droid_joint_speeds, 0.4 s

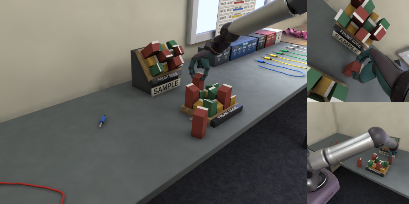R joints 42 73 38 60 -34 23 -13, 724 -230 89, 0 0 -100, 100 3 0, 33, tips 15 23 124, 24 71 125, 6 71 124, -10 40 63, -21 39 57. Torso joints 755. Base. Camera 96 614 502, 65 -60 -46, -67 -74 0

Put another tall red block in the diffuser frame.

[-0.17, -0.24, -0.33, 0.14, 0.05, -0.09, 0.50, 0.81, 0.000, 0.003, 0.001, -0.001, -0.004, -0.001, 0.002, -0.003, 0.001, 0.000, 0.000, -0.011, -0.001, 0.000, -0.004, 0.000, 0.000, 0.000, 0.000]
